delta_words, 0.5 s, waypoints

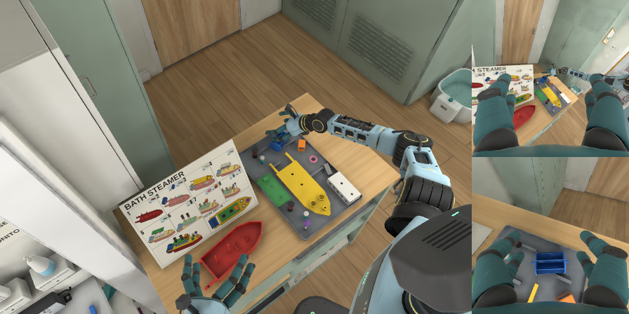R 99 1114 830, -64 65 41, 54 0 84, 88, tips 19 -52 131, 19 52 131, -19 52 131, -19 -52 131. L -81 748 200, 20 18 96, 92 -38 -12, 112, tips 19 66 131, 19 -66 131, -19 -66 131, -19 66 131. Base. Camera 1241, -5 85 53, 100 6 0

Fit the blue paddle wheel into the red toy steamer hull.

R right 1 down 62 near 3 ccw 2 tipleft 1 open 1t500500500i500500500m500500500r500500500 L tipaway 0 B500500500
